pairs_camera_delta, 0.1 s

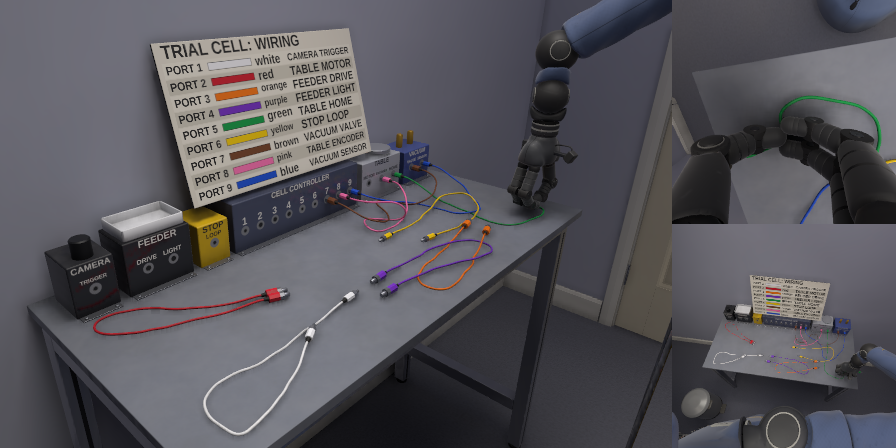R 476 -46 1291, -1 91 42, -82 23 -52, 0, tips 0 -9 159, 15 5 160, -15 5 160. Camera 505, 0 -91 -41

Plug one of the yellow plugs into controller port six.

position x=-8 y=-1 z=-8 rotation rx=+0.0 ry=-6.2 rz=-3.4 thumb thumb_x=+0 thumb_y=+7 thumb_z=-5 index index_x=+0 index_y=-6 index_z=-4 middle middle_x=+0 middle_y=-6 middle_z=-4
